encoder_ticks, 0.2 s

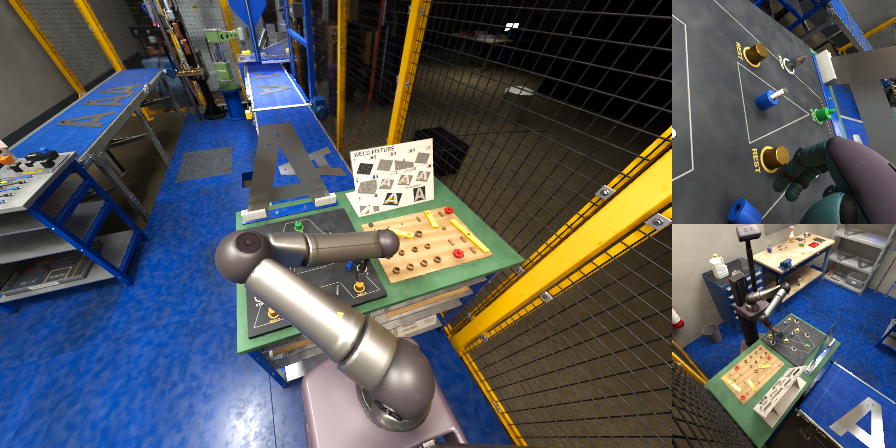R joints -42 68 -80 130 -63 -85 36, 453 -56 87, 21 -21 -96, 70 71 0, 39, tips 15 20 124, 23 74 125, 7 74 125, -10 40 66, -21 39 60. Torso joints 721. Base. Camera 19 131 757, 66 -20 -72, -29 -96 0
1566,2826,1138,3524,1334,1086,2462,39,15,20,124,23,74,125,7,74,125,-10,40,66,-21,39,60,721,0,0,2048

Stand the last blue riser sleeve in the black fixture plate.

1573,2838,1162,3522,1357,1091,2450,39,15,20,124,23,74,125,7,74,125,-10,40,66,-21,39,59,721,0,0,2048
